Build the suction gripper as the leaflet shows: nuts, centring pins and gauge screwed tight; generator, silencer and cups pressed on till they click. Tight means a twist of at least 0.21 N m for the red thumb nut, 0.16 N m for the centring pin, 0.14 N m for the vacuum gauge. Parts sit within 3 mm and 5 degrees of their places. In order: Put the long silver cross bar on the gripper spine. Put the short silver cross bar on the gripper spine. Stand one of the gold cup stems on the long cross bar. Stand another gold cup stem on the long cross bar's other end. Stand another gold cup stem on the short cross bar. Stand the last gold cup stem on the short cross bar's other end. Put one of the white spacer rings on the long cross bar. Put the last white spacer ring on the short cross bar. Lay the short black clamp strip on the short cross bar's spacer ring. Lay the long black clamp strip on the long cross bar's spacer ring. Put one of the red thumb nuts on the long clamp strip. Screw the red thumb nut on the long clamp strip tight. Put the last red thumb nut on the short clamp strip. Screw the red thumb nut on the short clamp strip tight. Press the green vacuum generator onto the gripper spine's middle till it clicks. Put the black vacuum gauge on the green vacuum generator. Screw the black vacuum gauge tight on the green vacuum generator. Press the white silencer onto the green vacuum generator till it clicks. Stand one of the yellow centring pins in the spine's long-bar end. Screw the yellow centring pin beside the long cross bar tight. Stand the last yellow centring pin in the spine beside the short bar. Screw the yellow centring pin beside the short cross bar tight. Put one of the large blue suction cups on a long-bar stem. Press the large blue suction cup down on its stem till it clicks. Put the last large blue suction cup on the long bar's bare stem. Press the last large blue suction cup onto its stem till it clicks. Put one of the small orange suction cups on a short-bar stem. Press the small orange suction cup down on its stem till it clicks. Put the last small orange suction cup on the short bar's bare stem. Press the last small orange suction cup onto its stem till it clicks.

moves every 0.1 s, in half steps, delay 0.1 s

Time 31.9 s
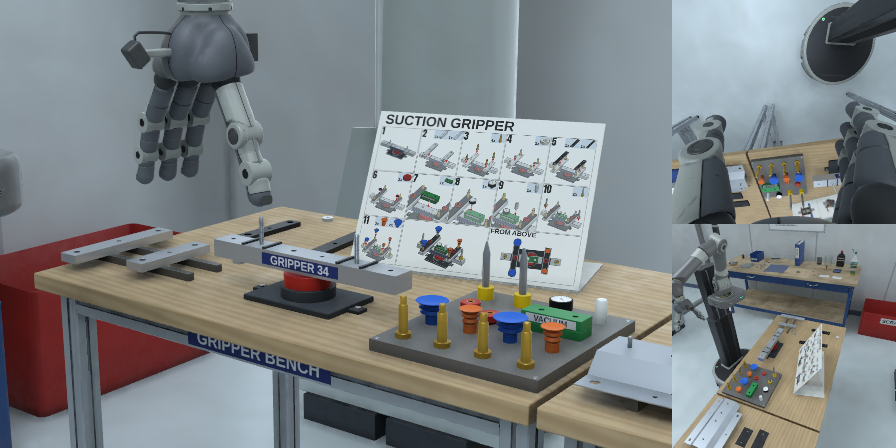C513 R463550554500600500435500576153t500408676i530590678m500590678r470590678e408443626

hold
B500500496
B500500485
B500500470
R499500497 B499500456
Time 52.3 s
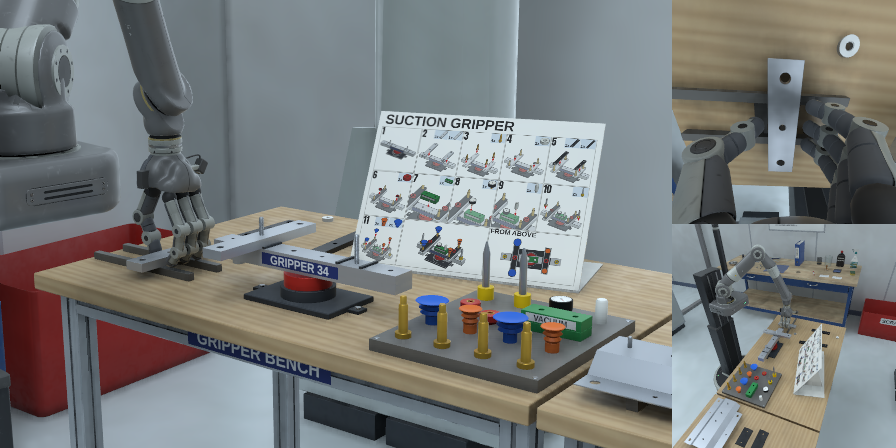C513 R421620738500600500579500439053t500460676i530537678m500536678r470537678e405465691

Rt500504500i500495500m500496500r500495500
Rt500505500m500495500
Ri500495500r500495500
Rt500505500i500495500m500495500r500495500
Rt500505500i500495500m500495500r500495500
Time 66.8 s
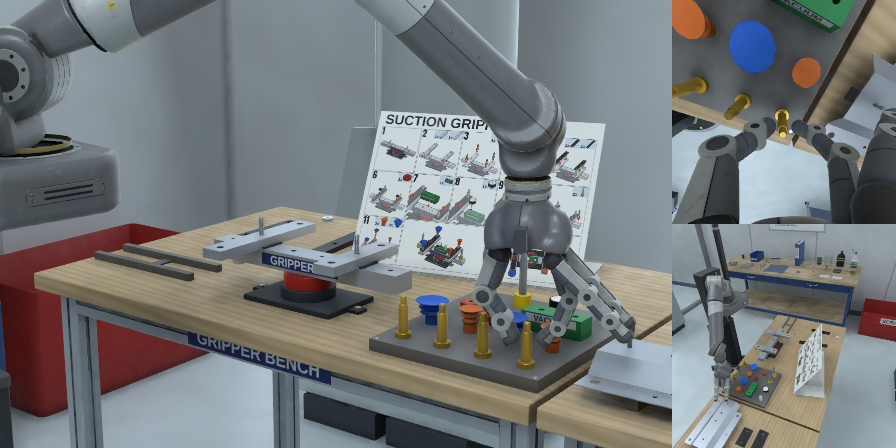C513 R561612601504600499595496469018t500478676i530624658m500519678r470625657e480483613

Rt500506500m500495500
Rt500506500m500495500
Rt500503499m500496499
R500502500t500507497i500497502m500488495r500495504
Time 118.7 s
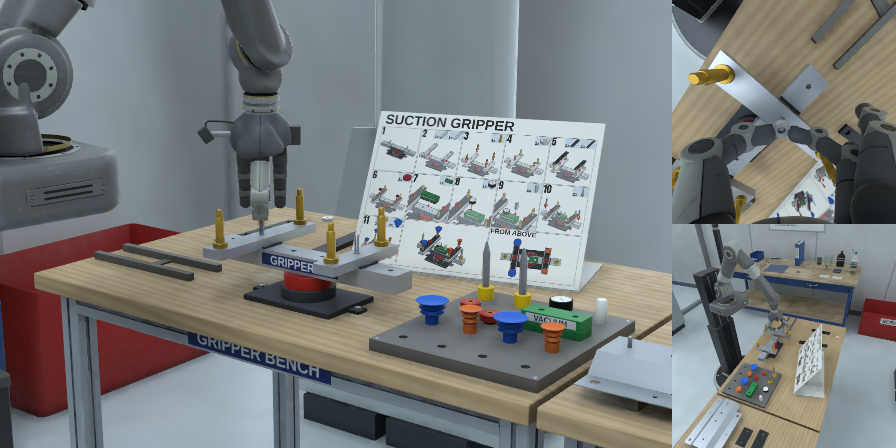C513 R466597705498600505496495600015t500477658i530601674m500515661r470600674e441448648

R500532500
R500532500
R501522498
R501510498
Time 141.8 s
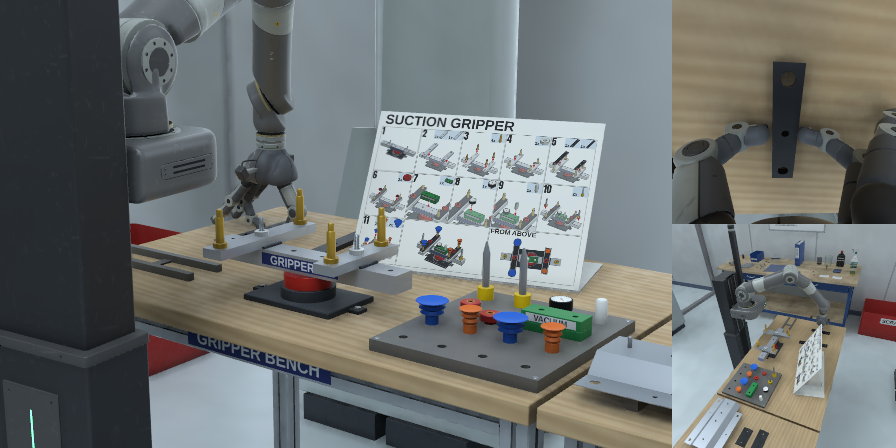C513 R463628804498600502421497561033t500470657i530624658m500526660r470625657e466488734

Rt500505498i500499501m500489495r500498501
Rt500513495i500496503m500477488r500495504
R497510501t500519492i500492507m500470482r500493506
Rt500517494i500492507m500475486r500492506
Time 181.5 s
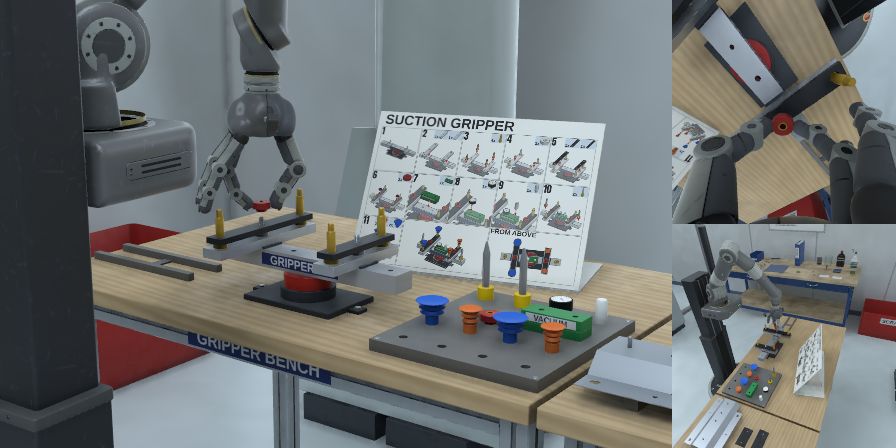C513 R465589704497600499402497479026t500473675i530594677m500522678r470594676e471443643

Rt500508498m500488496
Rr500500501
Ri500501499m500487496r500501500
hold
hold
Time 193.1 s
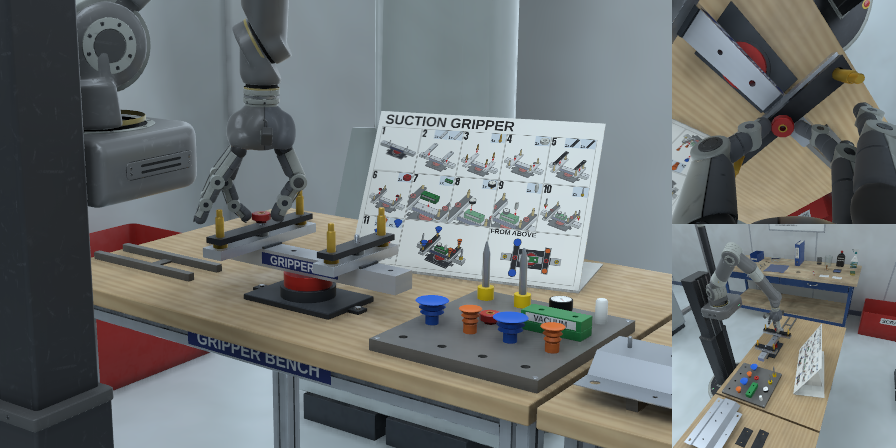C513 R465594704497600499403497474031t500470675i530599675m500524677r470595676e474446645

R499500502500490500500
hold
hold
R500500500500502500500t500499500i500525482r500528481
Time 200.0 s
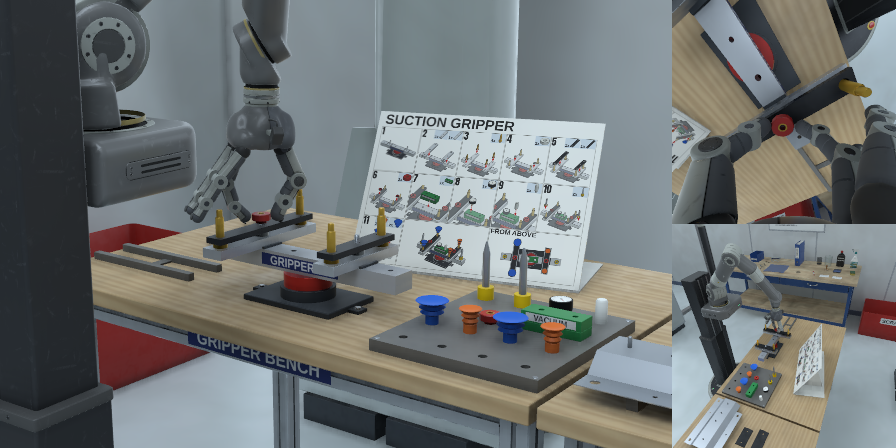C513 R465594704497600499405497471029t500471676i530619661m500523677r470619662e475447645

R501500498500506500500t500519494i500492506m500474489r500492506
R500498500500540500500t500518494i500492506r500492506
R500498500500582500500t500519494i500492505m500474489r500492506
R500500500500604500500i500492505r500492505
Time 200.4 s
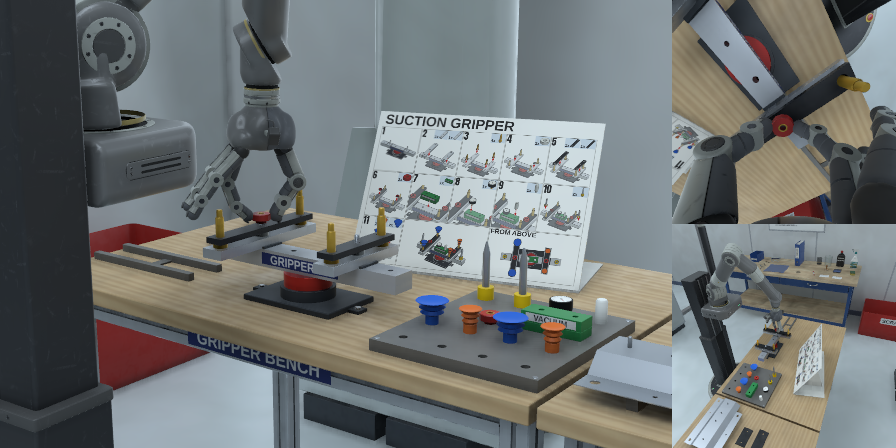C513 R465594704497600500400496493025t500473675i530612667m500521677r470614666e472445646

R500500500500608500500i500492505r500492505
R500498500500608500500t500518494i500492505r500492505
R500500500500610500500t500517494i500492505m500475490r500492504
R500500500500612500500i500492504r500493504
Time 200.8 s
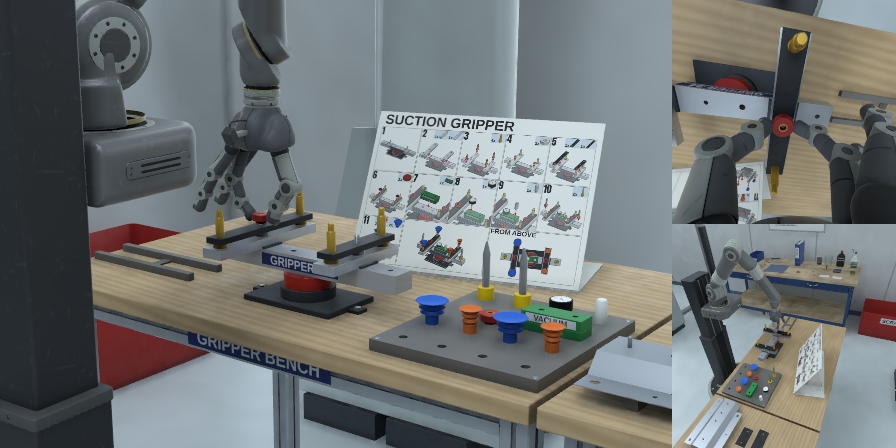C513 R466594704497600502429497570025t500474675i530603672m500522677r470605672e463442650

R500498500500612500500t500516495m500476491
R500498500500578500500r500495502
R499500502500530500500t500515495i500497501m500477491r500497501
Rt500515495m500479492
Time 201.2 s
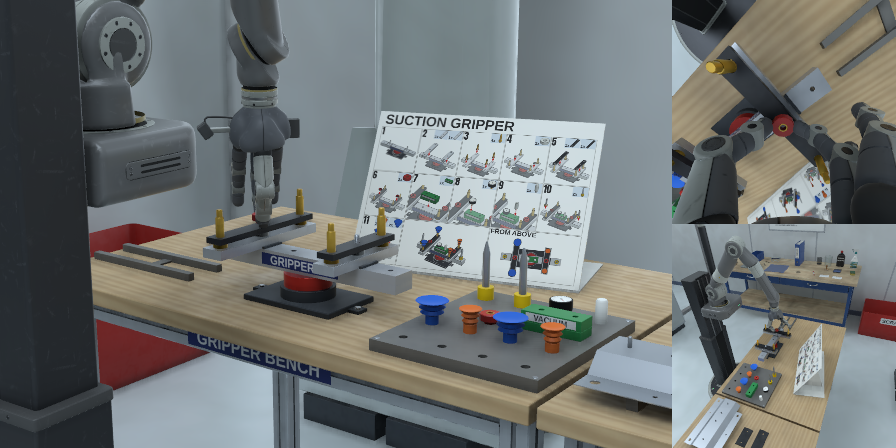C513 R466594704499600503489497599025t500473676i530596676m500522677r470597676e457440653

Rt500514495m500480492r500498501
Rt500512496m500483494
Rt500506498m500492497r500499500
R500500500500498500500t500499500i500501500m500501500r500501499
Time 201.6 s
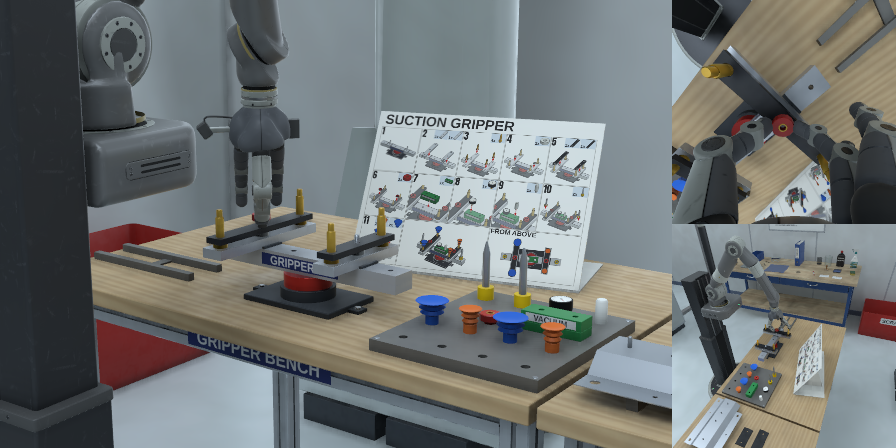C513 R466594704499600503489497599026t500473676i530594676m500522677r470595676e457440653

R498500499500464500500t500498500m500502500
R498500499500418500500t500497500m500503500
R500500500500394500500
R502500501500388500500m500501500
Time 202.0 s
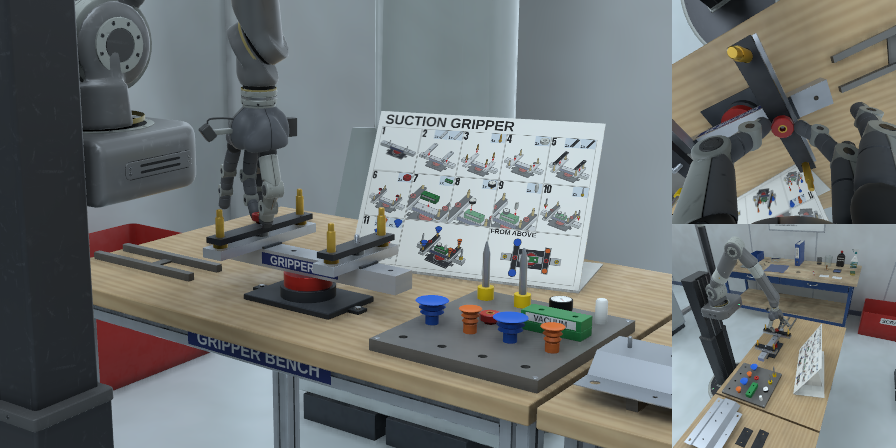C513 R465594704498600502440497580032t500470676i530595676m500525677r470596675e462441650

R500500500500390500500t500501500i500509495m500502500r500509496
R499500497500392500500t500501500i500512494r500511495
R501500498500392500500i500517490m500502500r500515491
R501500498500394500500i500515490r500514491
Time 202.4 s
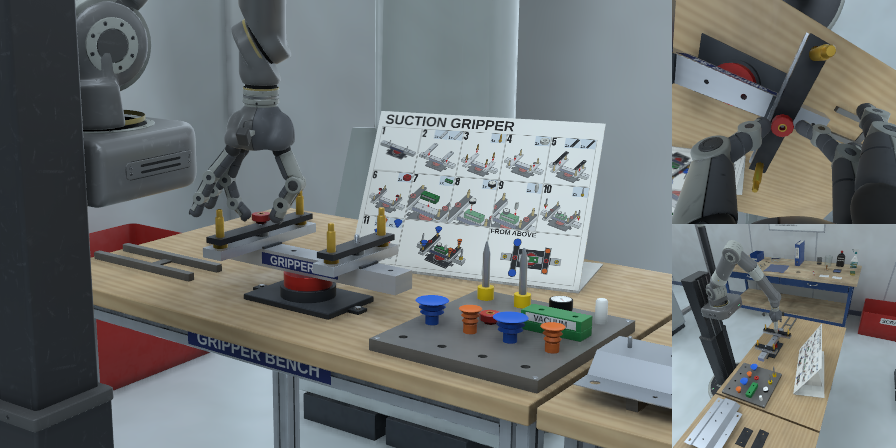C513 R465594704497600500400497507034t500470676i530607670m500527677r470607670e471445646

R500500500500420500500i500511492r500511492
R500500500500462500500i500510493r500510493
Rr500506495
hold
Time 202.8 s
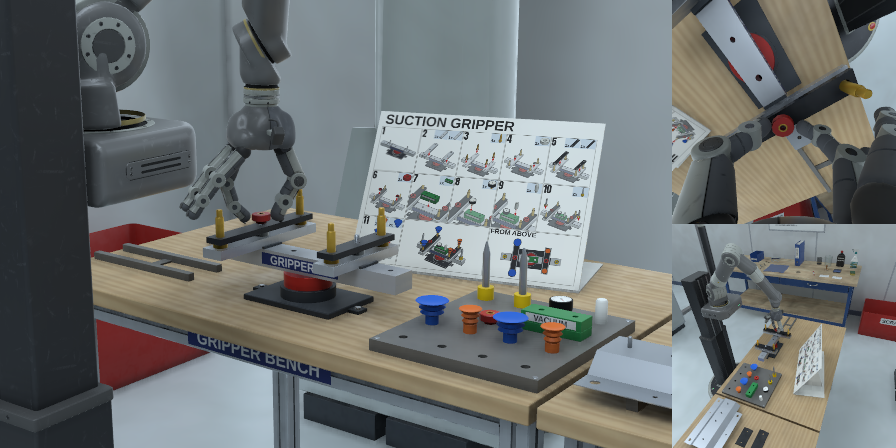C513 R465594704497600499405497469034t500470676i530621660m500527677r470620661e475446645

hold
Rt500505500i500503497m500496500r500504496
R500500500500502500500
R500500500500504500500t500499500m500496501
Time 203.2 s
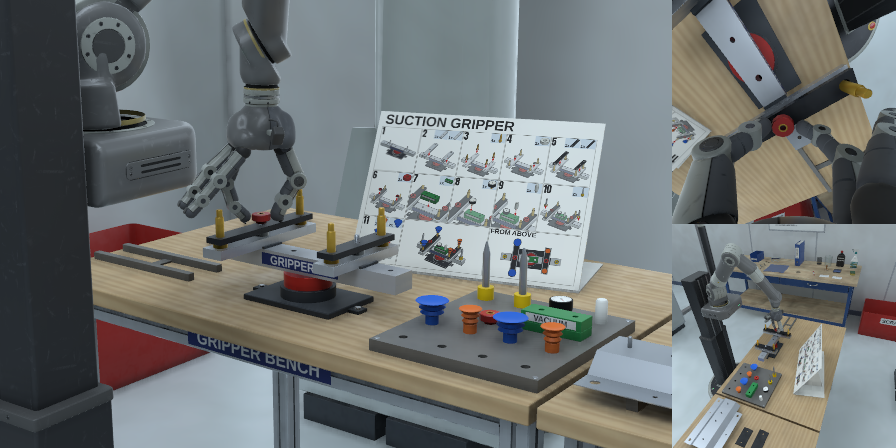C513 R466594704497600499405497470030t500472676i530622660m500525678r470623658e474446645

R498500499500510500500t500504498i500502498m500495498r500500501
R498500499500548500500t500511496i500499501m500484494r500497503
R499500502500590500500t500519493i500496504m500475489r500493506
R499500502500606500500i500493506r500493506
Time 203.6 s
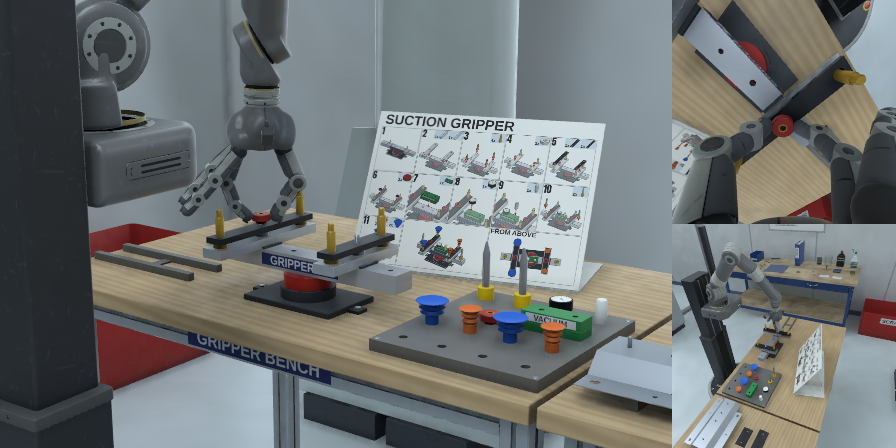C513 R466594704497600500400497508026t500473675i530619662m500522677r470621660e471445647

R499498502500608500500t500519494i500492506m500475490r500492506
R499498502500608500500i500492506r500492506
R500498500500610500500i500493505r500492506
R500498500500612500500r500492505
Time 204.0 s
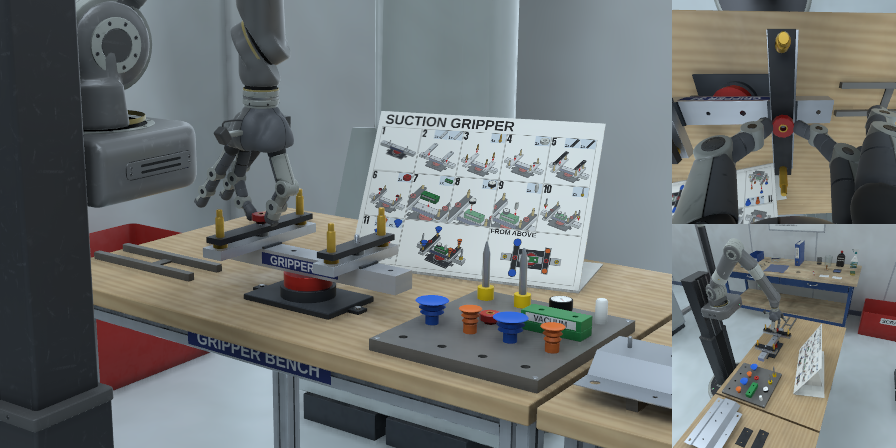C513 R466594704498600502440497580025t500474675i530610669m500522677r470612667e462441650

R501498503500608500500i500498501r500492505
R501498503500568500500r500492505
R499498502501522498500t500518494i500499501r500492505
Rt500517494i500496502m500476491r500493504
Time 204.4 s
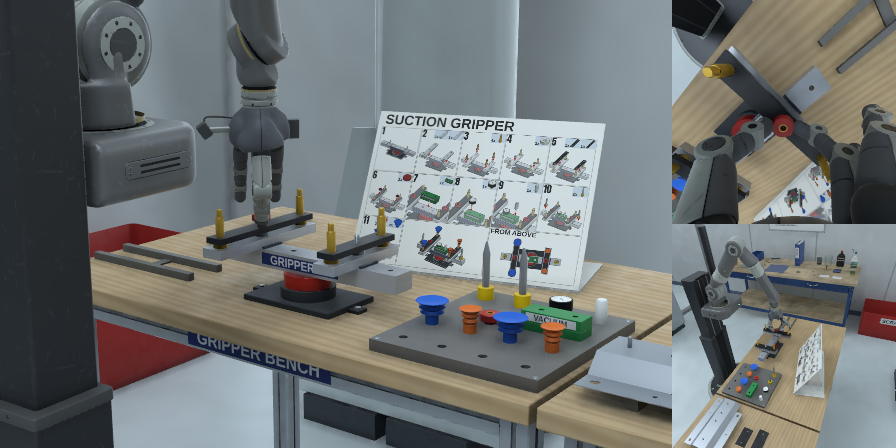C513 R466594704500600503489497599025t500474675i530608670m500522677r470603673e456440653

R502498501500498500500
Ri500498501m500477491
Rt500516494i500497502m500478491r500498501
Rt500512496i500497502m500483494
Rt500505499i500498501m500493498r500499500
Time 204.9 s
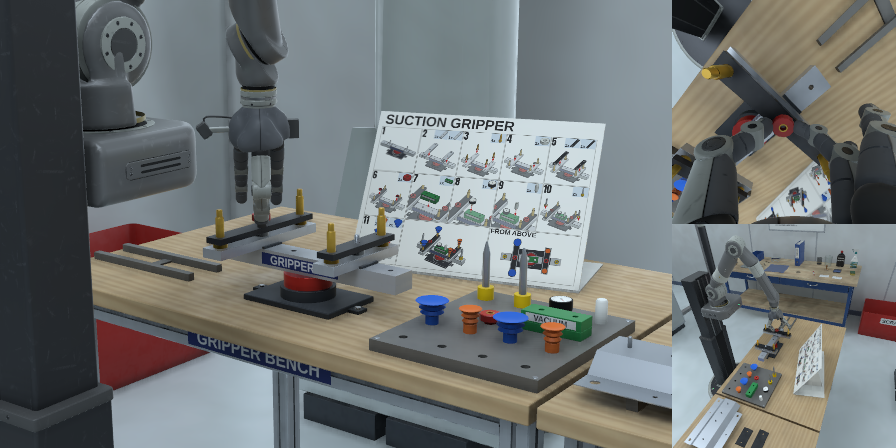C513 R466594704500600503489497599025t500474675i530603673m500522677r470598675e456440653

R500500500500492500500t500499500i500501499m500501500r500501500
R500500500500454500500t500498500m500502500
R500500500500410500500t500498500m500503500
R500500500500390500500
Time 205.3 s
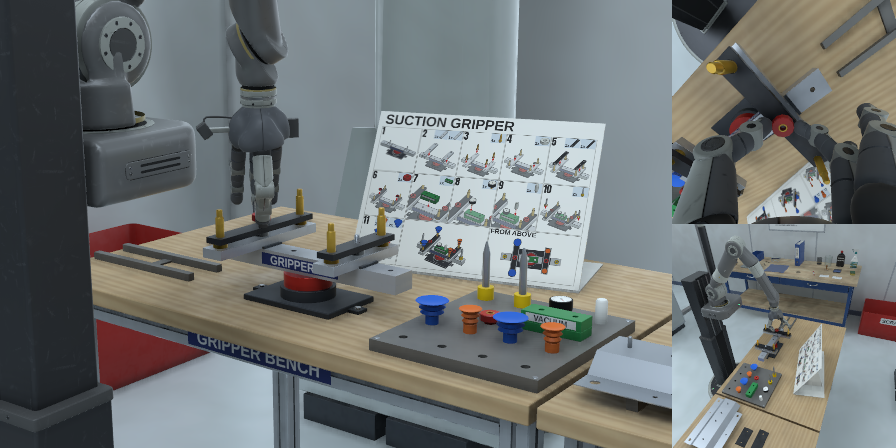C513 R465594704499600503465497594030t500471676i530603673m500524678r470599675e460441651

R500500500500388500500m500501500
R500500500500390500500
R500500500499392502500e548520479
R501500498499394502500
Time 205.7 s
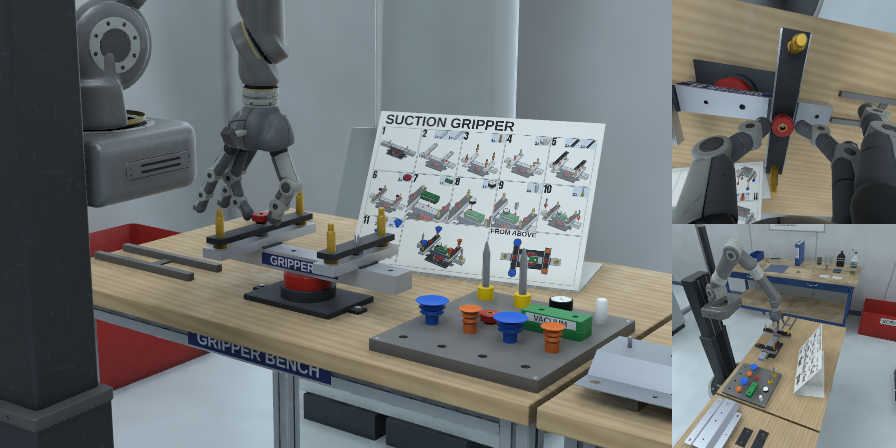C513 R465594704497600501406497534032t500470676i530603672m500526678r470599675e470444647

R501500498500396500500
R498500499502426501500i500505497m500501500r500506496
R497500501500470500500i500513492m500502500r500511493
R500500500500496500500i500514491r500512492
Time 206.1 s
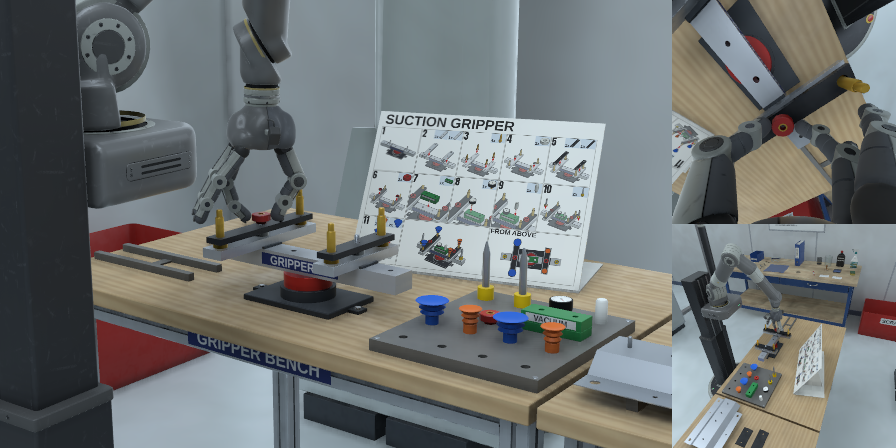C513 R466594704497600499405496470033t500470676i530606671m500526678r470601674e475447644

Rr500513491
Rt500502500i500510491m500499501r500517487
Rm500498500
R500500500500502500500t500507498i500504496m500490497r500505496
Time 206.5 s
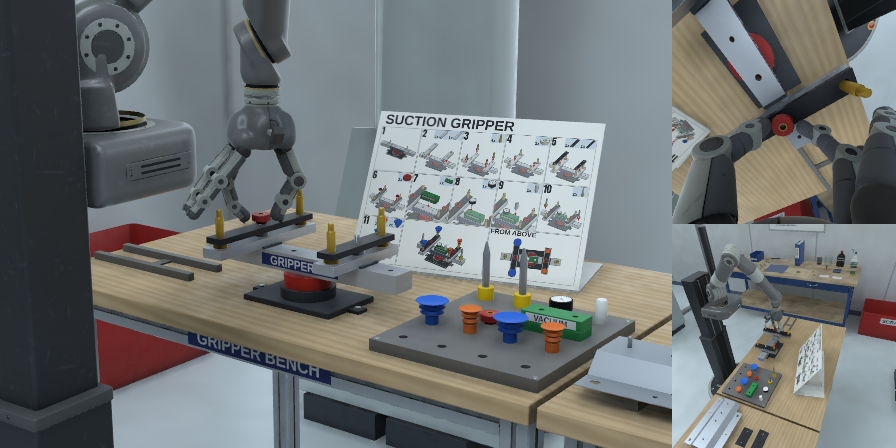C513 R466594704497600499405496470033t500471676i530620661m500527678r470619662e475447644

Rt500513495i500494505m500481493r500494505
R498500499500504500500t500519493m500474489
R498500499500536500500i500492506r500492506
R498498499500580500500t500519493i500492506m500475490r500492506
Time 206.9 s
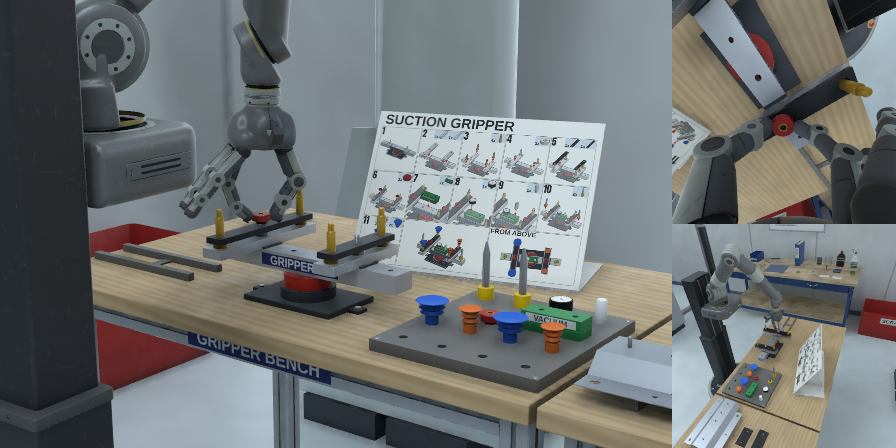C513 R466594704496600499403496476026t500473675i530617663m500522676r470617664e474446645

R500498500500602500500i500492505r500492505
R500500500500606500500i500492505r500492505
R500498500500608500500i500492505r500492505
R500498500500608500500i500492505r500492505
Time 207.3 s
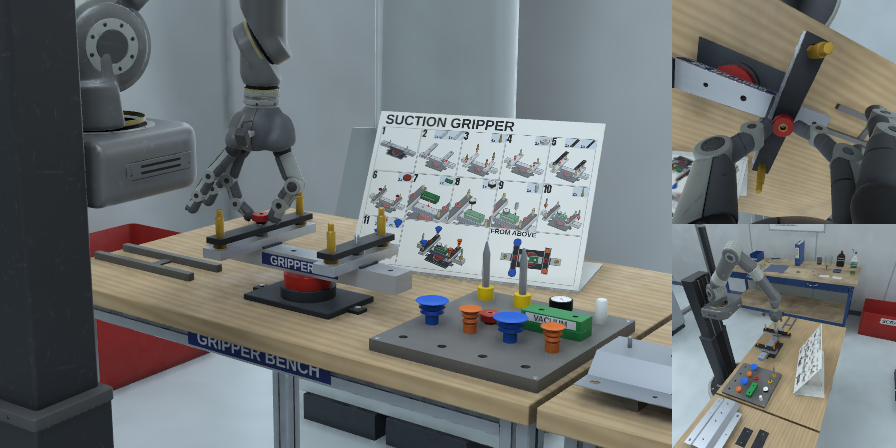C513 R466594704497600502414496551025t500474675i530608669m500522676r470607670e466443648

R499498502500608500500i500492505r500492505
R499498502500610500500t500518494i500493504r500494503
R500498500500586500500
R499498502500540500500
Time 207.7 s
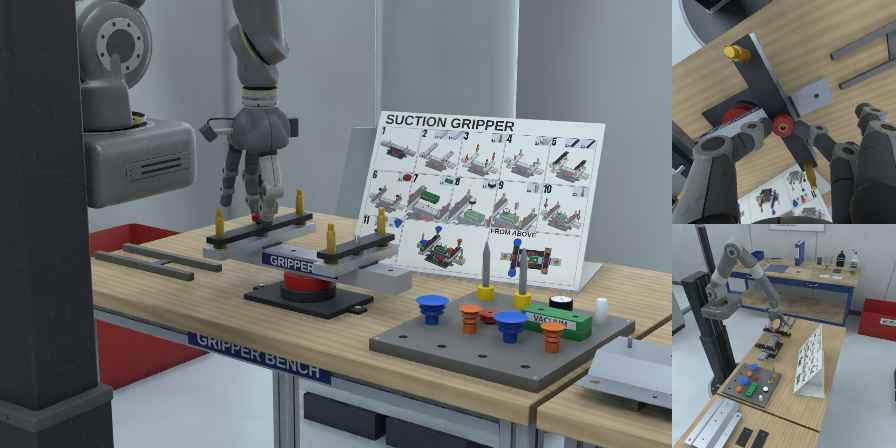C513 R466594704499600503479496598025t500474675i530599675m500522676r470599675e457440652

Rr500497501
hold
hold
Rt500510497m500487496
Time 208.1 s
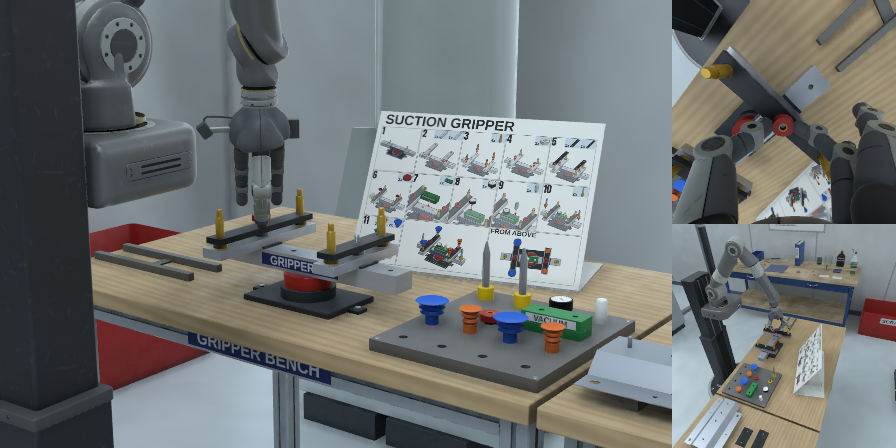C513 R466594704500600503489497599025t500473675i530598675m500522676r470596676e457440652

R500500500500490500500t500501500m500499500r500502499
R500500500500450500500t500499500m500501500
R498500499500408500500t500498500m500502500
R498500499500390500500r500501500
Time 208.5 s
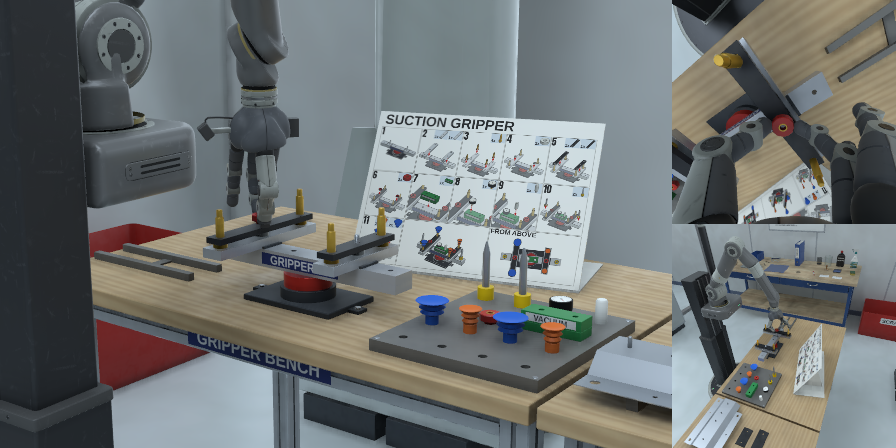C513 R465594704498600503453497588030t500471676i530598675m500524677r470597675e461441650

R500500500500386500500
R500500500500388500500
R500500500500392500500
R500500500500394500500t500501499
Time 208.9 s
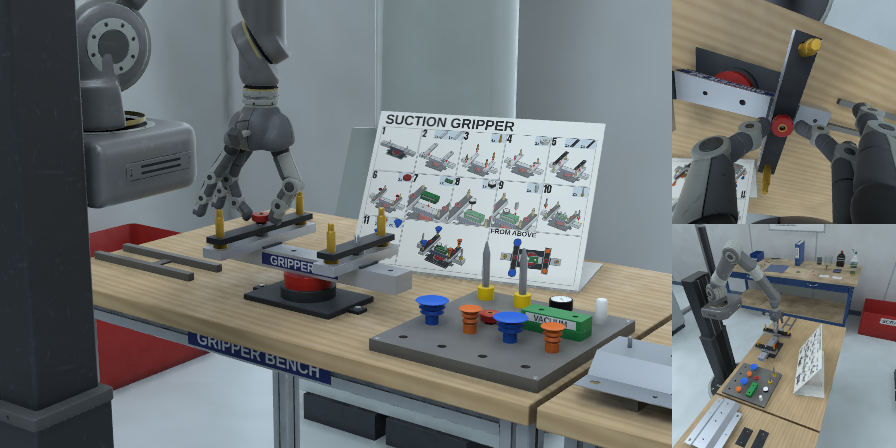C513 R465594704497600501402497522031t500470676i530598675m500524677r470598675e470444646

R500500500500396500500
R500500500500430500500
R500500500500474500500
hold
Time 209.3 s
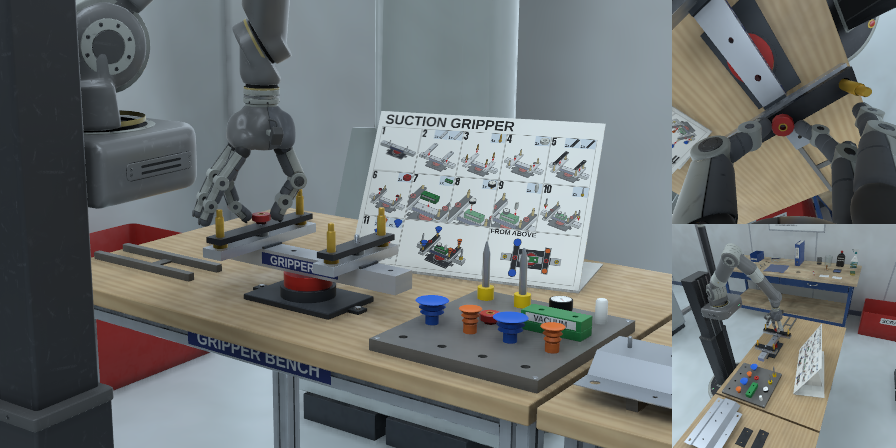C513 R465594704497600499405497469031t500471675i530598675m500525677r470598675e475447645

hold
Rt500498501i500519488m500500501r500521487
R500500500500504500500t500502500i500526482m500496500r500526482
Rt500509498i500518488m500486496r500517488
R500500500500510500500t500518495i500500499m500475490r500499500
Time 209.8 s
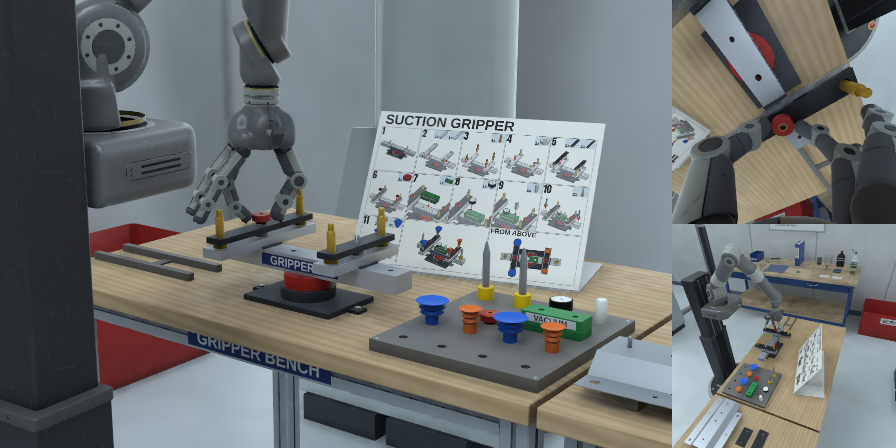C513 R465594704497600499404497471030t500471675i530616664m500523678r470617663e475447645

R500500500500548500500t500519494i500492506m500474489r500492506
R500500500500588500500t500519494m500474489r500492506
R500498500500606500500i500492505m500473489r500492505
R500498500500608500500i500492505r500492505
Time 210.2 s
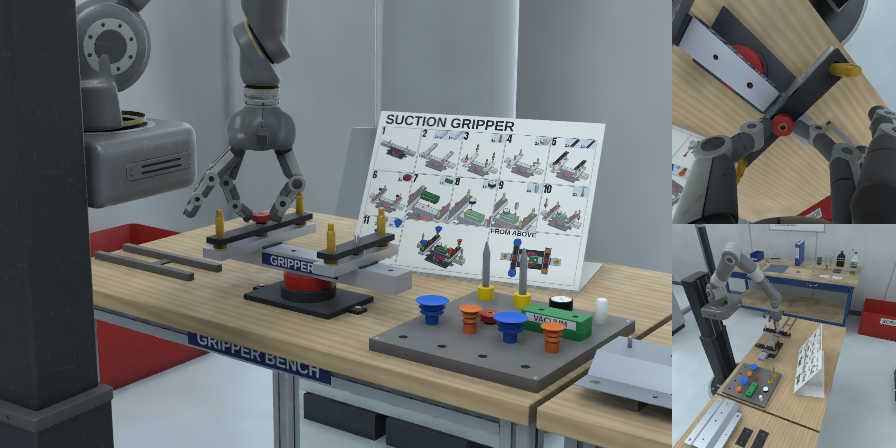C513 R466594704497600501402497518025t500473675i530612667m500522677r470611667e470444647

R500500500500606500500i500492505r500492505
R500500500500606500500t500517494i500492505m500474489r500492505
R500498500500610500500i500492504m500475490r500491504
R500498500500608500500
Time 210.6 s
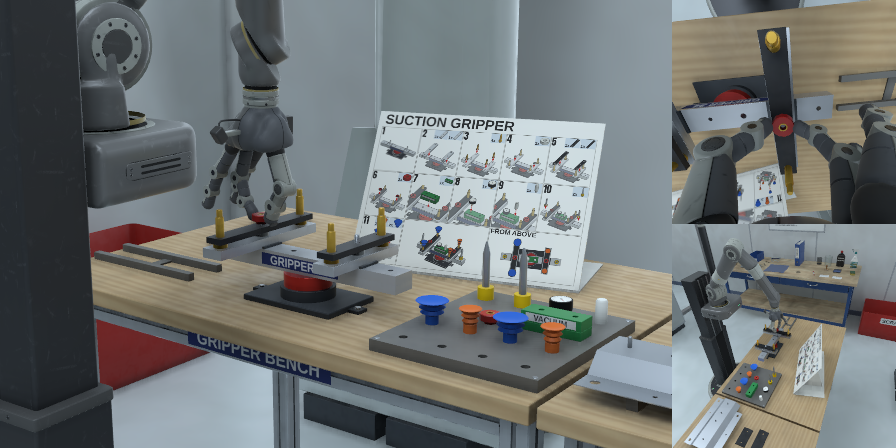C513 R466594704498600503448497585025t500473675i530602673m500522677r470602673e461441651

R500498500500572500500t500516494i500495502m500476490r500495502
R500500500500528500500
Rt500516495i500497501r500498501
hold
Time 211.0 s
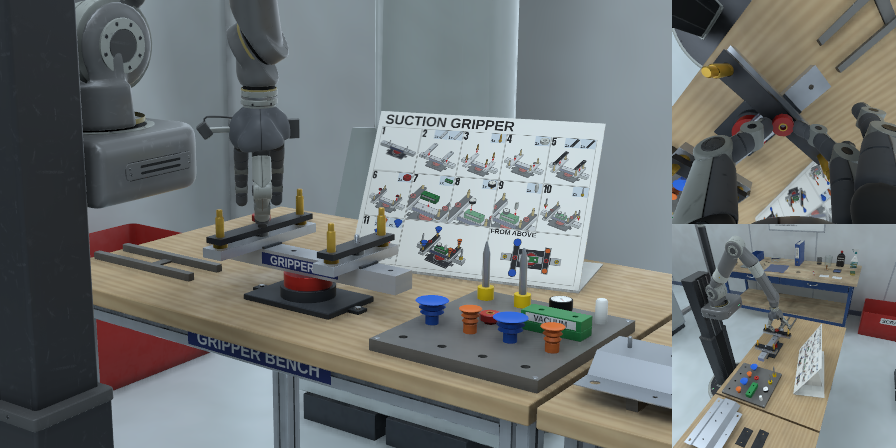C513 R466594704500600503490497599025t500473675i530596675m500522677r470596676e457440652

Rt500513495m500479492
R500498500500498500500t500506498i500501500m500491497r500501500
R500498500500494500500t500499500m500501500
R498500499500460500500t500498500m500502500
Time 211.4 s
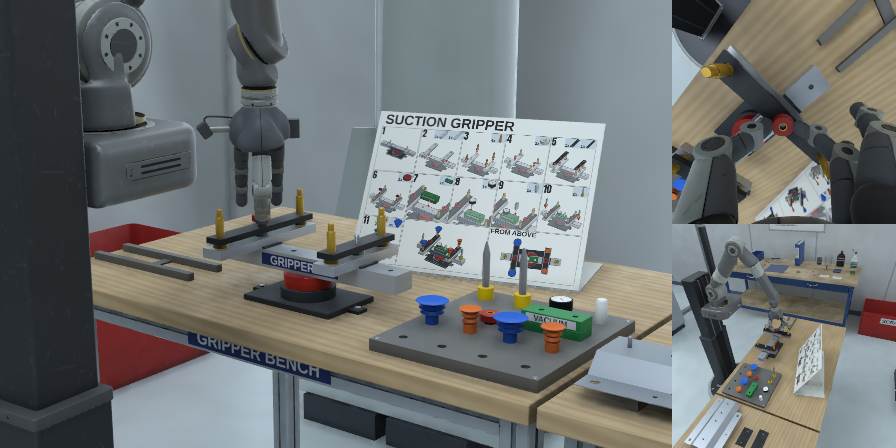C513 R466594704499600503483497598028t500472675i530596676m500523677r470596676e457440652

R498500499500416500500t500498500m500502500
R500500500500394500500
R500500500500392500500
R500500500500394500500
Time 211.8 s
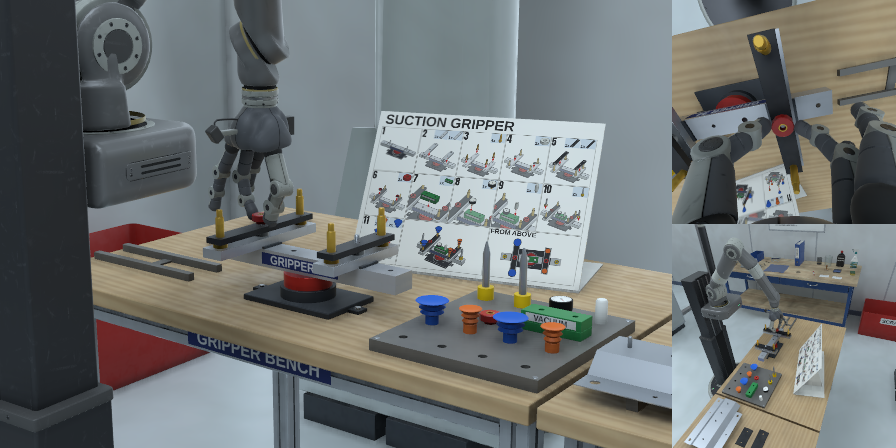C513 R465594704498600502424497564031t500470676i530596676m500525677r470596676e465442649

R500500500500394500500e549518482
R500500500500392500500
R501500498499392502500
R498500499499418502500t500501500
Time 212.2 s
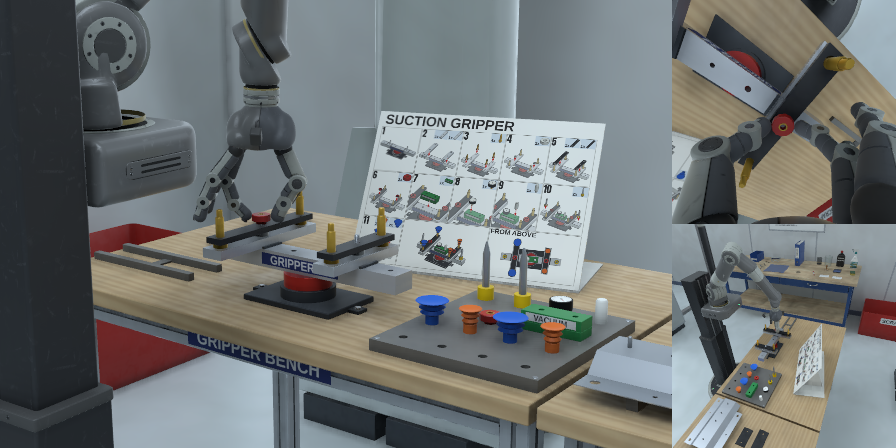C513 R465594704496600499402496478031t500470676i530596676m500525677r470596676e475446645

R500500500500464500500i500512493m500502500r500512494
Ri500513493r500513493
hold
hold
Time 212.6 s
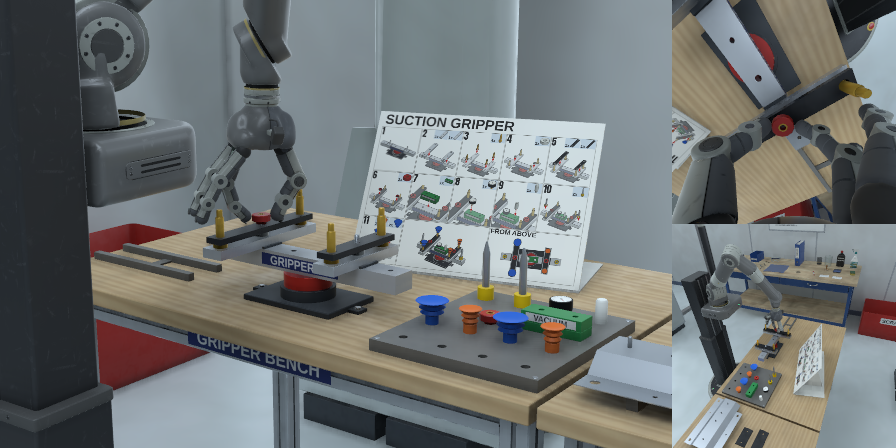C513 R466594704497600499405497470033t500470676i530607670m500526677r470607670e476447644

Rt500501500i500517487m500499500r500517487
Rt500507498i500513491m500489497r500512491
R500500500500502500500t500514496i500504498m500479493r500503498
R500500500500510500500t500518494i500492506m500474490r500492506
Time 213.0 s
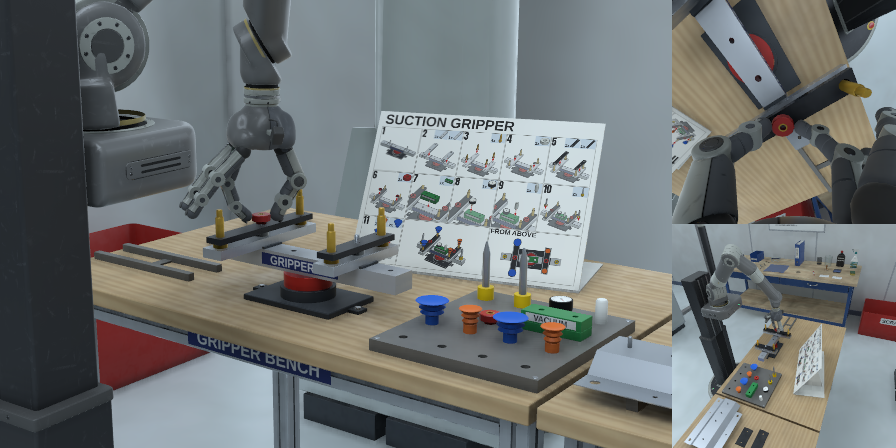C513 R466594704497600499404496471027t500472675i530620661m500523677r470619661e476447644

R499500502500548500500i500492506r500492506
R499500502500588500500t500518494i500492506m500474490r500492505
R499498502500606500500t500518494i500492505r500492505
R500498500500608500500i500492505r500492505
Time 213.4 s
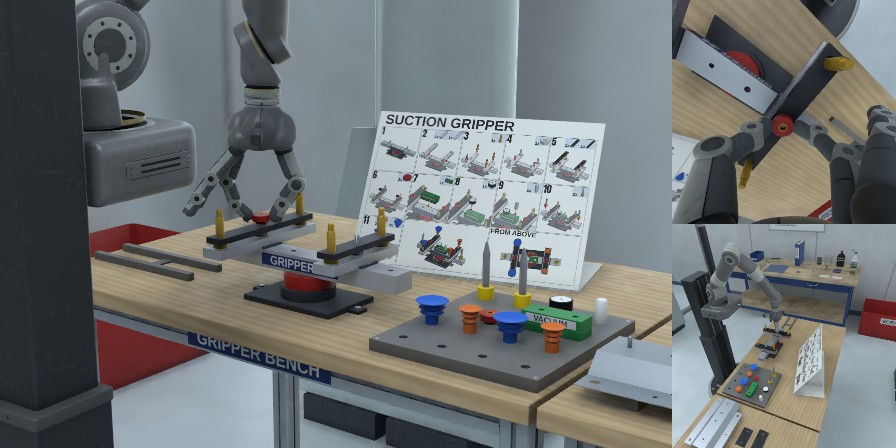C513 R466594704497600501404497528026t500473675i530610669m500522677r470609669e471445647

R500500500500608500500i500495503r500492505
R500500500500606500500i500495503r500492505
R500498500500608500500i500495503r500492504
R500500500500608500500
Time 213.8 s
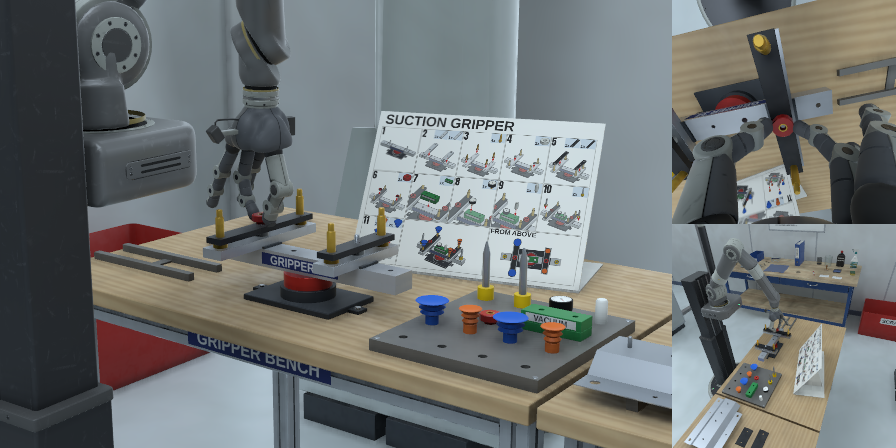C513 R466594704498600503457496590026t500473675i530602673m500522677r470599674e462441650

R500500500501574498500
Ri500499500m500474489r500497501
R500500500500504500500
hold
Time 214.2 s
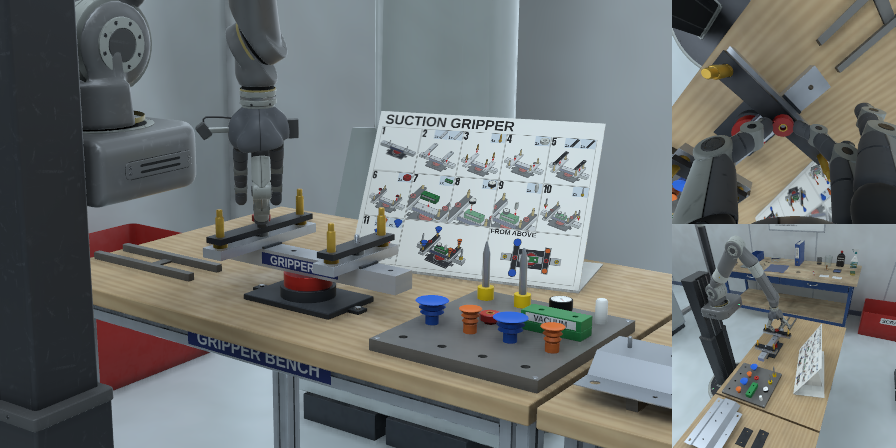C513 R466594704500600504489496599026t500473675i530600674m500522677r470595676e458440652

Rt500516495i500498501m500478491
R500498500500498500500t500507498i500499501m500490497
R500498500500494500500t500499500i500500501m500501500r500501500
R500500500500460500500t500498500i500501500m500502500
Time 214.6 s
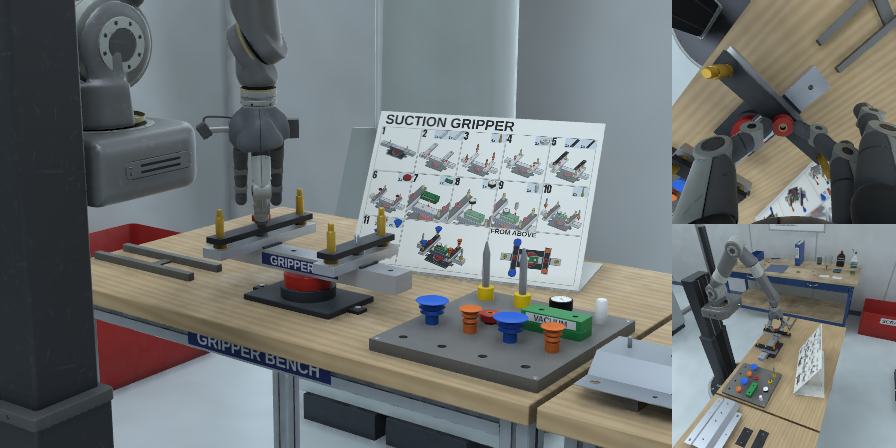C513 R466594704500600504487496599028t500472675i530600675m500523677r470594676e458440652

R500500500500416500500t500498500m500502500
R500500500500394500500
R500500500500392500500
R500500500500394500500
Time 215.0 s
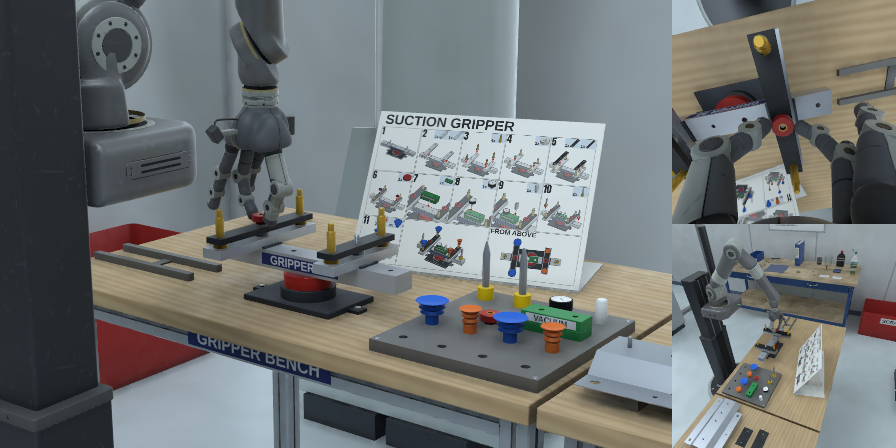C513 R465594704497600502424496564031t500470676i530600675m500525677r470595676e466443648

R500500500500394500500
R500500500500392500500
R500500500500392500500
R498500499500418500500i500504497m500501500r500505497
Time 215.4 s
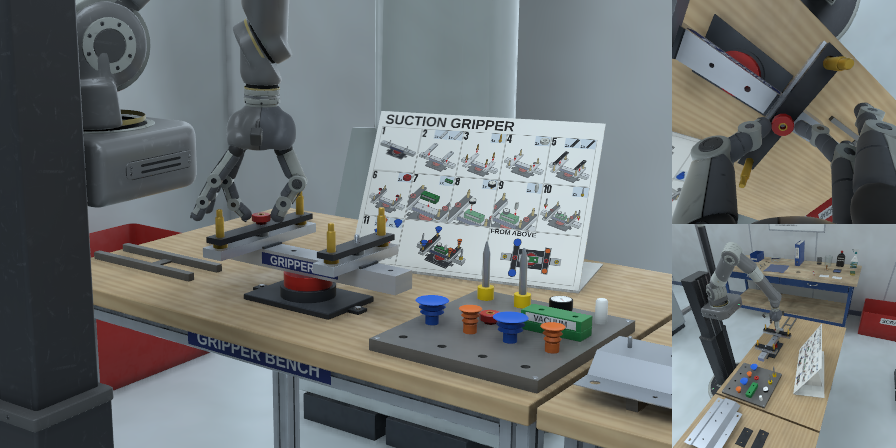C513 R465594704496600500401496486031t500470676i530600675m500525677r470595676e475446645

R500500500500464500500t500501500i500508495m500502500r500509495
R500500500500492500500
hold
hold
